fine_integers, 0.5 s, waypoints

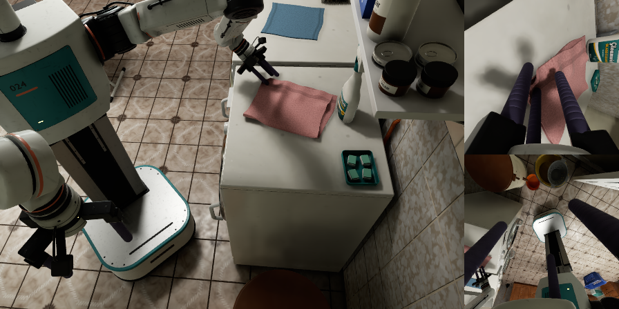R 590 -97 1212, 0 0 -100, 41 -91 0, 116. L 231 719 881, 62 38 -69, 65 25 72, 44. Camera 951 -16 1789, -48 33 -81, 64 77 -5
59041,-9699,121158,30680,6559,-56,11600,23090,71948,88078,14143,21901,10063,4422

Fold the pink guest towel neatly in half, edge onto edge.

59087,-9690,121133,30666,6646,-62,11600,23022,72514,88278,14305,21970,10191,4782
